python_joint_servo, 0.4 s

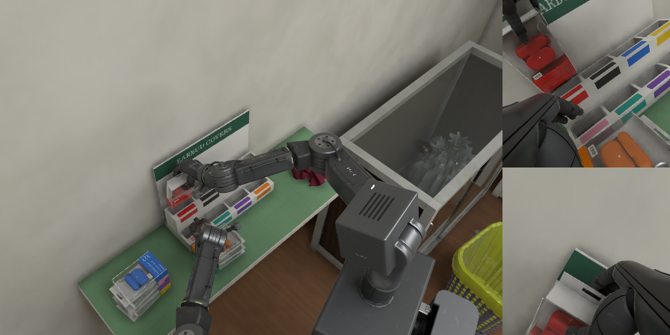R joints 79 42 -85 94 25 -63 89, 680 -188 1113, 41 9 -91, 88 -31 37, 26, tips 13 17 104, 17 56 105, 4 56 105, -10 56 102, -23 57 92. L joints 63 7 -79 80 42 -57 56, 541 -136 987, -10 -23 -97, -91 41 0, 81, tips 13 19 98, 17 -95 102, 3 -98 100, -11 -99 97, -23 -95 80. Torso joints 833. Base. Camera 93 479 2207, 30 -57 -76, -87 -49 3
right.servo_j([1.380, 0.738, -1.481, 1.643, 0.438, -1.096, 1.552])
right.gripper.move(0.026)
right.move_thumb(0.013, 0.017, 0.104)
right.move_index(0.017, 0.056, 0.105)
right.move_middle(0.004, 0.056, 0.105)
right.move_ring(-0.010, 0.056, 0.102)
right.move_little(-0.023, 0.057, 0.092)
left.servo_j([1.104, 0.129, -1.383, 1.402, 0.737, -1.000, 0.977])
left.gripper.move(0.081)
left.move_thumb(0.013, 0.019, 0.098)
left.move_index(0.017, -0.095, 0.102)
left.move_middle(0.003, -0.098, 0.100)
left.move_ring(-0.011, -0.099, 0.097)
left.move_little(-0.023, -0.095, 0.080)
torso.move(0.833)
base.move(0.000, 0.000, 0.000)

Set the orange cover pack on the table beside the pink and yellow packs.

right.servo_j([1.372, 0.720, -1.490, 1.569, 0.514, -1.034, 1.470])
right.gripper.move(0.011)
right.move_thumb(0.011, 0.030, 0.101)
right.move_index(0.018, 0.049, 0.103)
right.move_middle(0.004, 0.052, 0.104)
right.move_ring(-0.010, 0.054, 0.101)
left.servo_j([1.019, 0.103, -1.413, 1.344, 0.610, -0.956, 1.071])
left.move_thumb(0.013, 0.020, 0.098)
left.move_index(0.017, -0.098, 0.099)
left.move_middle(0.003, -0.099, 0.099)
left.move_ring(-0.011, -0.100, 0.096)
left.move_little(-0.024, -0.097, 0.079)
